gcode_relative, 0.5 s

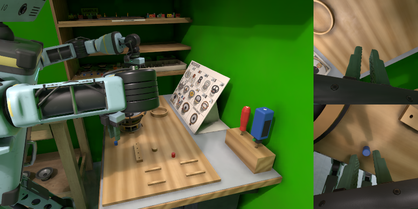R 362 -25 56, 0 0 -100, 44 -90 0, 25. L 581 273 198, 0 0 -100, -51 86 0, 15. Base. Camera 237 -705 505, 40 82 -42, 89 -45 -3

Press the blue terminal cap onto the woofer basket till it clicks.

T1 G91 G1 X2.1 Y-0.9 Z-18.6
